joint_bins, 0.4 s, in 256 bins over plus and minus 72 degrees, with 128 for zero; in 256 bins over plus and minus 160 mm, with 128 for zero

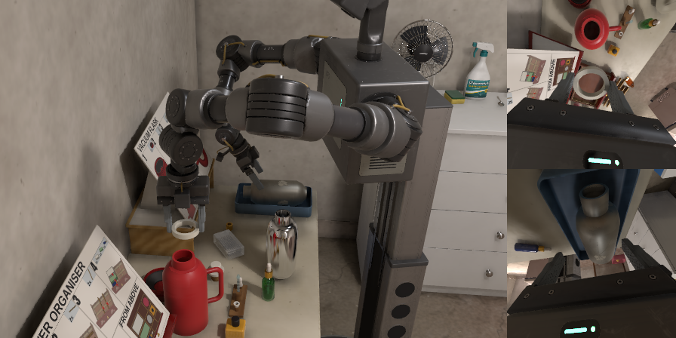R joints 80 47 -122 114 -65 8 -20, 274 -325 969, -51 7 -85, -12 -99 -1, 106. L joints 120 33 -124 102 -68 21 61, 535 281 1221, 0 0 -100, -100 9 0, 61. Torso joints 933. Base. Camera 525 1297 1955, -12 -86 -50, -99 13 1

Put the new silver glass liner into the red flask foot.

133 121 127 140 127 111 127 252 128 128 128 128 128 128 128 128 129 128 128 128
